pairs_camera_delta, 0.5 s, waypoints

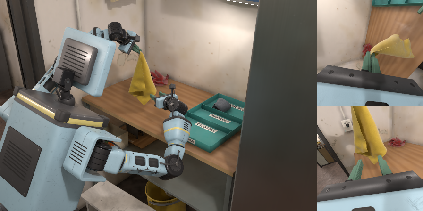R -12 -55 1787, -51 -32 80, 86 -24 45, 44. L -107 -292 1811, 49 32 81, -44 89 -9, 2. Base. Camera 969, 0 -88 -47

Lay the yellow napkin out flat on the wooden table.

R: position x=-24 y=-20 z=+42 rotation rx=+1.2 ry=-18.6 rz=-8.9 | L: position x=+0 y=+0 z=+0 rotation rx=+0.0 ry=+0.1 rz=+0.0 grip=-2 | base forward=+0 left=+0 turn_left=+0.0
